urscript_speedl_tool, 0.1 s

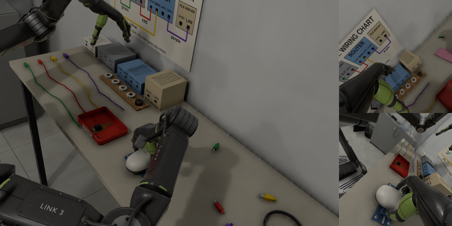R 4 645 635, 0 100 0, -64 0 77, 36, tips 16 11 124, 16 80 125, 6 45 63, -10 43 56, -22 42 51. L -141 446 960, 0 100 0, -88 0 -47, 96, tips 15 12 123, 21 -106 124, 4 -106 125, -13 -107 122, -28 -104 102. Base. Camera 685, 7 60 80, 99 -12 0

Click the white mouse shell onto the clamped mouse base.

speedl(in_tool([-0.001, 0.004, 0.012, -0.01, -0.03, 0.00]), a=5) # right
rq_move(199) # right
set_thumb([0.000, 0.000, 0.000]) # right
set_index([0.000, 0.000, 0.000]) # right
set_middle([0.000, 0.000, 0.000]) # right
set_ring([0.000, 0.000, 0.000]) # right
set_little([0.000, 0.000, 0.000]) # right
speedl(in_tool([0.000, 0.000, 0.000, 0.00, 0.00, 0.00]), a=5) # left
rq_move(0) # left
set_thumb([0.000, 0.000, 0.000]) # left
set_index([0.000, 0.000, 0.000]) # left
set_middle([0.000, 0.000, 0.000]) # left
set_ring([0.000, 0.000, 0.000]) # left
set_little([0.000, 0.000, 0.000]) # left
set_base([0.000, 0.000, 0.00])
